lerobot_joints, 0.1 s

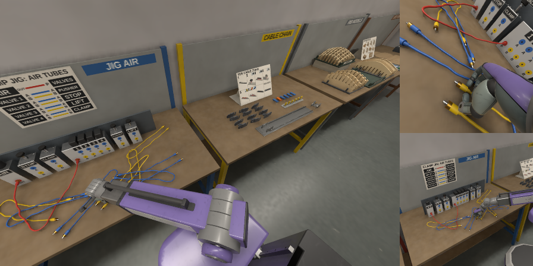R joints -33 75 81 -5 -45 17, 576 348 -2, -14 2 -99, 94 33 -12, 4, tips 15 31 104, 18 63 105, 6 36 87, -9 31 78, -18 32 70. Torso joints 708. Base. Camera 15 119 838, 51 -45 -73, -66 -75 0
{"j1.pos": -32.7, "j2.pos": 74.6, "j3.pos": 80.9, "j4.pos": -4.8, "j5.pos": -44.8, "j6.pos": 17.2, "grip.pos": 4, "thumb_x.pos": 14.9, "thumb_y.pos": 30.9, "thumb_z.pos": 104.5, "index_x.pos": 18.4, "index_y.pos": 62.8, "index_z.pos": 104.6, "middle_x.pos": 6.2, "middle_y.pos": 36.2, "middle_z.pos": 86.7, "ring_x.pos": -9.0, "ring_y.pos": 31.1, "ring_z.pos": 78.4, "little_x.pos": -18.2, "little_y.pos": 32.0, "little_z.pos": 70.0, "t1.pos": 708.2, "forward.pos": 0.0, "left.pos": 0.0, "turn_left.pos": 0.0}

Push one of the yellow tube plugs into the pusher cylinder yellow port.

{"j1.pos": -32.9, "j2.pos": 74.3, "j3.pos": 80.8, "j4.pos": -5.2, "j5.pos": -44.4, "j6.pos": 17.7, "grip.pos": 0, "thumb_x.pos": 17.9, "thumb_y.pos": 32.9, "thumb_z.pos": 103.5, "index_x.pos": 18.3, "index_y.pos": 58.8, "index_z.pos": 103.9, "middle_x.pos": 6.4, "middle_y.pos": 36.0, "middle_z.pos": 86.8, "ring_x.pos": -9.0, "ring_y.pos": 31.0, "ring_z.pos": 77.7, "little_x.pos": -17.9, "little_y.pos": 32.5, "little_z.pos": 70.1, "t1.pos": 707.8, "forward.pos": 0.0, "left.pos": 0.0, "turn_left.pos": 0.0}
